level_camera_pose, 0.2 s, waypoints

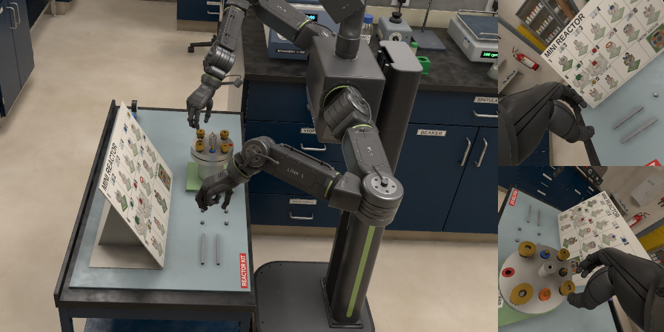R -69 947 1568, 0 100 0, -60 0 -80, 35, tips 12 16 104, 20 63 105, 6 63 105, -9 34 55, -18 33 50. L -9 940 1163, 0 100 0, 100 0 4, 33, tips 12 -17 104, 20 -62 106, 5 -62 105, -8 -34 55, -18 -33 50. Base. Camera 1146, 5 57 82, 100 -8 0
R483737642500600500440500420035t500500500i500500500m500500500r500500500l500500500 L498735541500600500600500504033t500500500i500500500m500500500r500500500l500500500 B500500500

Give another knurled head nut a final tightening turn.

R483740642500600500440500420035 L498735541500600500600500504032
